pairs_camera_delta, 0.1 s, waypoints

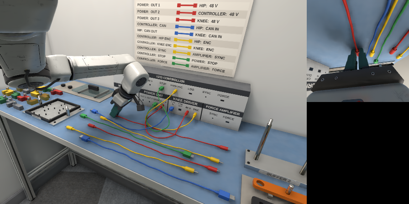R -174 51 771, -50 67 55, -41 38 -83, 11. Base. Camera 407, 4 -90 -44

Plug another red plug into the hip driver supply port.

position x=+1 y=-16 z=-8 rotation rx=+0.3 ry=-0.5 rz=-0.3 grip=-11 | base forward=+0 left=+0 turn_left=+0.0
